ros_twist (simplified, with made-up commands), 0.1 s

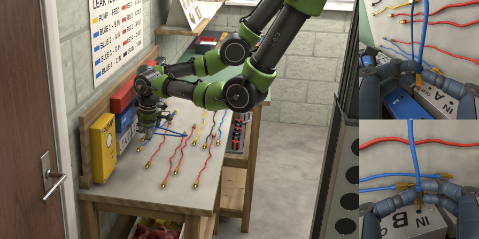R 617 -177 905, 1 26 -97, -9 96 26, 4, tips 0 -11 126, 12 10 130, -12 11 130. L 550 -77 982, 2 -71 -71, 8 71 -70, 4, tips 0 11 126, 12 -10 131, -12 -11 130. Base. Camera 187 1257 1614, 18 -90 -40, -98 -21 2

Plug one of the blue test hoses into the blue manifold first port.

right_twist: {linear: {x: 0.031, y: 0.009, z: -0.005}, angular: {x: 0.00, y: 0.00, z: 0.00}}
right_gripper: {position: 0.000}
right_thumb: {thumb_x: 0.000, thumb_y: 0.000, thumb_z: 0.000}
right_index: {index_x: 0.000, index_y: 0.000, index_z: 0.000}
right_middle: {middle_x: 0.000, middle_y: 0.000, middle_z: 0.000}
left_twist: {linear: {x: 0.000, y: 0.000, z: 0.000}, angular: {x: 0.00, y: 0.00, z: 0.00}}
left_gripper: {position: 0.000}
left_thumb: {thumb_x: 0.000, thumb_y: 0.000, thumb_z: 0.000}
left_index: {index_x: 0.000, index_y: 0.000, index_z: 0.000}
left_middle: {middle_x: 0.000, middle_y: 0.000, middle_z: 0.000}
cmd_vel: {linear: {x: 0.000, y: 0.000}, angular: {z: 0.00}}
